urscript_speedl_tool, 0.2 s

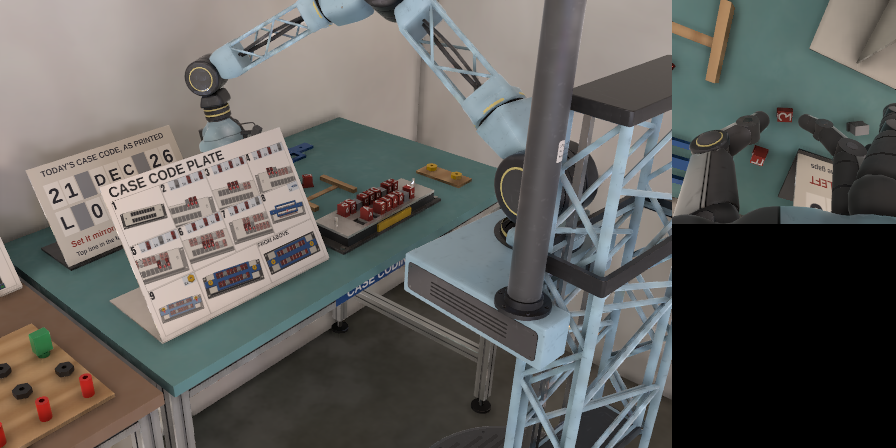R -236 763 1583, 19 98 -9, -44 1 -90, 39, tips 0 -32 175, 30 125 157, 0 30 178, -30 124 157. Base. Camera 830, 0 48 88, 100 0 0

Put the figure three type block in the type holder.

speedl(in_tool([-0.004, 0.012, 0.007, -0.03, 0.00, 0.04]), a=5)
rq_move(189)
set_thumb([0.000, 0.000, 0.000])
set_index([0.000, 0.000, 0.000])
set_middle([0.000, 0.000, 0.000])
set_ring([0.000, 0.000, 0.000])
set_base([0.000, 0.000, 0.00])
